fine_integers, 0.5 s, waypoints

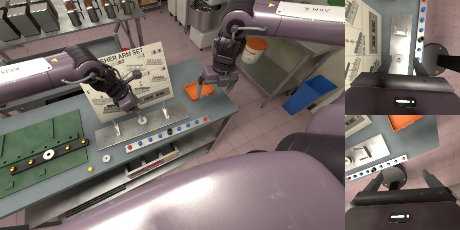R 418 -332 1023, -1 0 -100, -26 -97 0, 110. L 506 -40 966, 0 -38 -93, -100 0 0, 60. Base. Camera 120 -28 1478, 49 -21 -85, -39 -92 0
41837,-33163,102276,31142,-4065,-87,11000,50551,-4047,96623,20082,-20120,3922,5983,0,0,0

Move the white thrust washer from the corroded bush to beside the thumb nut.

41851,-33206,102236,31145,-4062,-93,11000,51592,-2857,86123,20095,-20112,3874,5983,1,-7,2
